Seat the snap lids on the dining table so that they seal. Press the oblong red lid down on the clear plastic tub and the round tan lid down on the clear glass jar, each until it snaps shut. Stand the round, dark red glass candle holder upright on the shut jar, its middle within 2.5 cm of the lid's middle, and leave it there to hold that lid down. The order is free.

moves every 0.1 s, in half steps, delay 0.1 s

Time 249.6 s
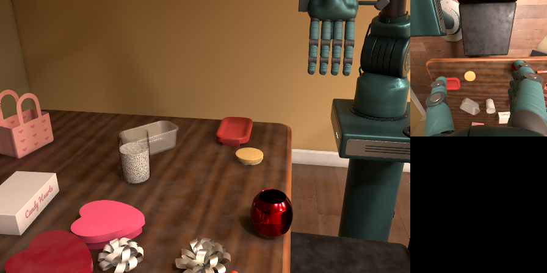C524 R564553470500600500481500402126t500424645i535574647m512574647r488574647l465574647

hold
R491510512500490500500t500503500i500496500m500496500r500496500l500496500
R477526532500476500500t500504500i500495500m500495500r500495500l500495500
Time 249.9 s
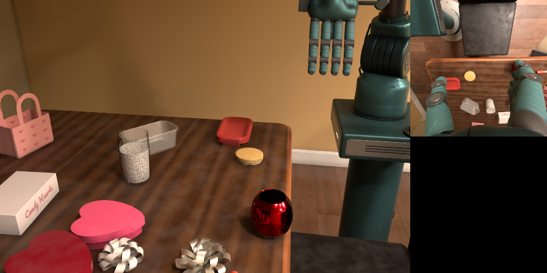C524 R564553470500600500481500402126t500424645i535574647m512573647r488573647l465573647

R467540550500466500500t500504500
R460544557500462500500t500504500i500497500m500497500r500497500l500497500
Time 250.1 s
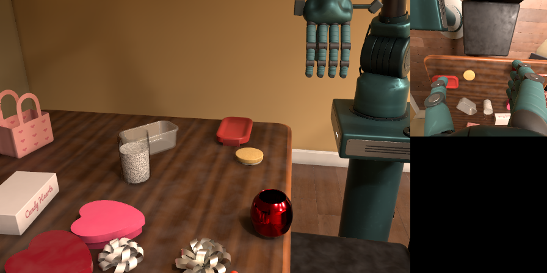C524 R562556474500600500491500400123t500428645i535569647m512569647r488569647l465569647

R460546557500460500500t500503501i500499500m500499500r500499500l500499500
R460546557500458500500t500514503i500495501m500495501r500495501l500495501
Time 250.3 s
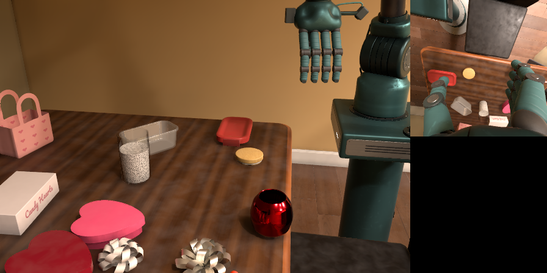C524 R558560479500600500504500400120t500430645i535568647m512568647r488568647l465568647

R462544556501458502500t500501500i500499500m500499500r500499500l500499500
R462544556501460502500t500506501i500498500m500498500r500498500l500498500
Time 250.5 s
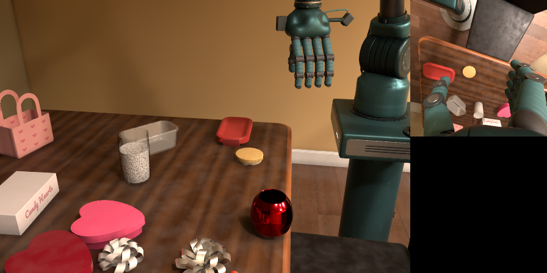C524 R554565485501600500518500402113t500434646i535566647m512566647r488566647l465566647

R460546557501460502500t500513502i500494501m500494501r500494501l500494501
R459546556500460500500t500498499i500501500m500501500r500501500l500501500
